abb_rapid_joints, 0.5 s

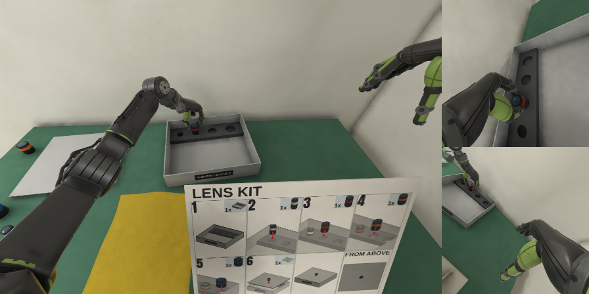R joints 92 77 -46 112 -85 96 -159, 396 -350 337, 1 1 -100, 97 25 1, 96, tips 15 -12 123, 21 106 124, 4 106 125, -13 107 122, -28 104 102. L joints 66 12 -40 50 61 -71 -31, 661 87 63, 0 0 -100, -62 79 0, 22, tips 15 -27 124, 24 -65 126, 6 -65 125, -10 -43 56, -22 -42 51. Torso joints 381. Base. Camera 103 -4 529, 68 -2 -73, -3 -100 0
T_ROB_R: MoveAbsJ [91.6,77.5,-46.3,112.3,-85.5,96.0,-158.6], vmax, fine, tool0;
T_ROB_R: g_MoveTo 96.0;
T_ROB_R: Set_thumb [15.0,-12.0,123.1];
T_ROB_R: Set_index [21.1,105.7,124.2];
T_ROB_R: Set_middle [4.0,106.2,125.3];
T_ROB_R: Set_ring [-12.5,106.7,121.6];
T_ROB_R: Set_little [-28.1,104.4,102.2];
T_ROB_L: MoveAbsJ [65.9,11.9,-40.3,50.3,60.9,-71.5,-31.3], vmax, fine, tool0;
T_ROB_L: g_MoveTo 22.3;
T_ROB_L: Set_thumb [15.0,-27.3,123.9];
T_ROB_L: Set_index [23.6,-64.6,125.6];
T_ROB_L: Set_middle [6.4,-64.6,125.3];
T_ROB_L: Set_ring [-9.6,-42.8,55.8];
T_ROB_L: Set_little [-21.8,-41.7,50.7];
Set_torso [380.9];
Set_base [0.0,0.0,0.0];

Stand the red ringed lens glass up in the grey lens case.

T_ROB_L: MoveAbsJ [64.8,11.8,-40.4,49.7,60.7,-70.2,-32.1], vmax, fine, tool0;
T_ROB_L: g_MoveTo 7.4;
T_ROB_L: Set_thumb [16.3,-47.7,117.2];
T_ROB_L: Set_index [21.9,-53.6,122.4];
T_ROB_L: Set_middle [6.1,-54.5,121.4];
T_ROB_L: Set_ring [-9.7,-43.0,55.7];
T_ROB_L: Set_little [-21.4,-41.7,50.6];
Set_base [-0.2,0.2,0.0];
